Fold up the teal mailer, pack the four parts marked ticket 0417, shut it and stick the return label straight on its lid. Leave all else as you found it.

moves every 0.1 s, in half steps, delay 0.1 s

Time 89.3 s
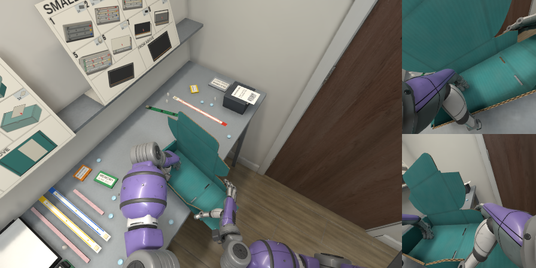C556 R508686305437553557567500574096t515465608i521629608m504629610r488630605e593676250 L470685325483596477446471421078t514498625i520405626m503404625r488408621e476628247

R499496498e488492516 Lt501488500
R507494494t499500500i500491508m500490508r500490508e504496513 Lt501493500m500502500r500502500
R507494496i500487509m500488509r500489509e506498515 Lt501498499i502507500m500501500
R503494497i500487509m500488508r500489508e504498515 Lt501502500i502506500m500499500
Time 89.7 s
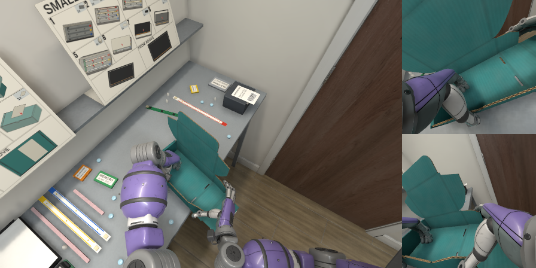C556 R509684304440552560571500571096t515465608i521623613m504622616r488622611e592675253 L471685325483596477446471421068t515491625i519406625m504409625r488411621e476628247

R502496499i500501499m500488508r500488508e502496516 Lt500503500i502504501
Rm500488505r500487506e499496513 Lt500504500i502503501m500498500
R497500503m500488503r500488504 Lt500503500
R493500506t500506504i500493504m500499500r500498501 Lt501500500i502505501m500501500r500503500
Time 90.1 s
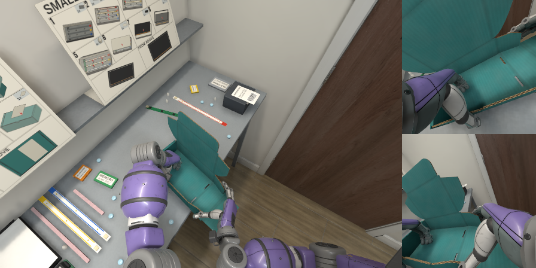C556 R509683303440553560571500571096t515465608i521620615m504608624r488607621e592674256 L471685325483596477446471421073t515495625i519406625m504408625r488412621e476628247

R490500509t501514509i499485507m500499499e491492513 Lt501503500i502501501m500499500r500497500
R487500512t501523513i499480508m500497500e490490522 Li502500501r500493500
R487502514t501521510i499484505m501491501e490488522 Lt500503500
R485504515t500516506i500482506m501489503r500499500e487488518 Lt500503499i502499500m500499500
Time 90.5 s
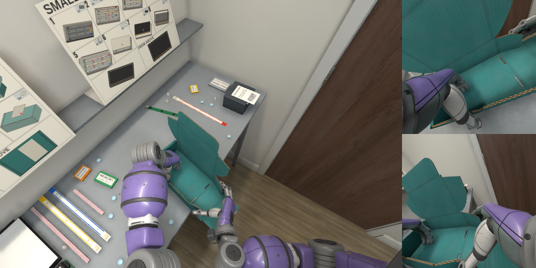C556 R507683305440552560571500571096t515480618i520607621m504604624r488607621e591672259 L471685325483596477446471421076t515498625i518406625m504407625r488408621e476628247

R481502520t500518505i500481506m500489502r500493500e483486521 Lm500499500
R476502524t499517504i501480505m500487500r500489500e478482525 Li503500500
R472502527t501516503i500490502m500492499r500487500e475478530 Lt500501500
R471502529t501514503i501493501m500494499r500490500e475476530
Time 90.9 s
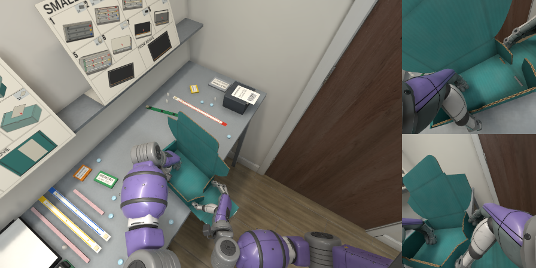C556 R504683308440553560571500571078t513496623i520588628m504590626r488599621e587669264 L471685325483596477446471421079t515500624i518405625m504406625r488405621e476628247

R475502528t503512502i500497499m500496499r500493500e478478525 Li504501501m500499500
R479502523t502517502i501489497m500492499r500495500e481480520
R482502518t502516501i500489497e484484515 Li505501501
R485500513t502516498i500495498m500499500r500502500e487486514 Li505501501m500499500
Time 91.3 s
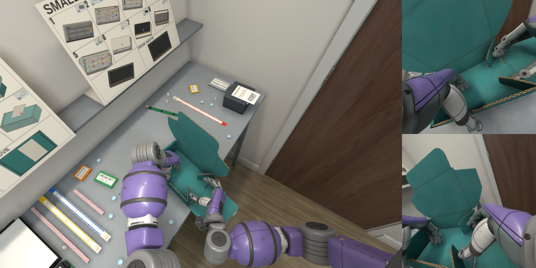C556 R499683313440552560571500571050t514515626i520577626m504582624r488589621e583665269 L471685325483596477446471421080t515501624i519405625m504406625r488405621e476628247

R489500512t501504498i500504501m500505501e489488513
Rt500496498i500509501m500507501e495490510 Li505501501
R497502505t500488500i500509501m500507501
Rt500487500i500508500 Li505501500
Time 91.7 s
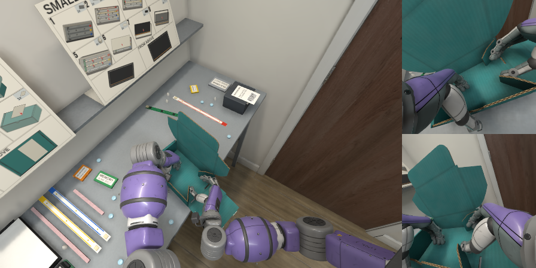C556 R498683315440553560571500571045t515522624i520580626m504584625r488592621e582662270 L470685325483596477447471420080t515501624i520405626m504405625r488405621e476628247

Rt500488500m500505500
Rt500490500i501504500m500505500
Ri500503500
Rt500494500
